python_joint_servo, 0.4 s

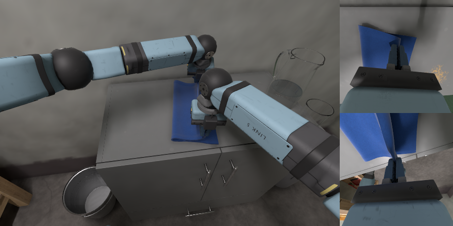R joints 71 5 -85 73 -109 88 -147, 618 60 869, 0 0 -100, 57 -82 0, 4. L joints 69 14 -69 46 46 -79 66, 844 218 868, 29 20 -94, 56 -83 0, 4. Torso joints 281. Camera 290 -48 1291, 55 41 -73, 60 -80 0
right.servo_j([1.242, 0.086, -1.479, 1.272, -1.900, 1.537, -2.566])
right.gripper.move(0.004)
left.servo_j([1.209, 0.237, -1.201, 0.811, 0.797, -1.372, 1.156])
left.gripper.move(0.004)
torso.move(0.281)

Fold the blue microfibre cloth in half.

right.servo_j([1.209, 0.111, -1.501, 1.216, -1.917, 1.476, -2.626])
right.gripper.move(0.005)
left.servo_j([1.206, 0.111, -1.201, 0.585, 0.777, -1.265, 1.104])
left.gripper.move(0.005)
